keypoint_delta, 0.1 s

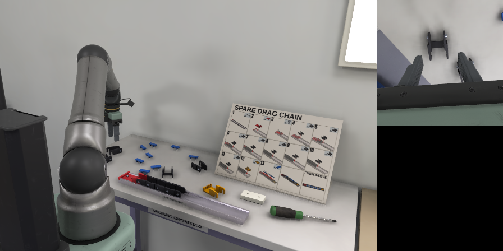R -326 520 1341, 0 100 -1, 56 -1 -83, 58. Base. Camera 603, 1 32 95, 100 -2 0

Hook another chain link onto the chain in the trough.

R499503502499500501499500501 B500500500
